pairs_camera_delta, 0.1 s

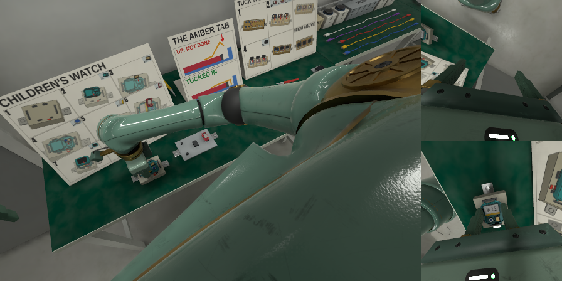R -213 89 636, 0 52 85, -48 -75 45, 39. L -418 177 349, 0 52 85, -70 61 -37, 110. Base. Camera 628, 0 -52 -86

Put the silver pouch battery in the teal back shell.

R: position x=+0 y=-4 z=-5 | L: position x=+0 y=+0 z=+0 | base forward=+0 left=+0 turn_left=+0.0
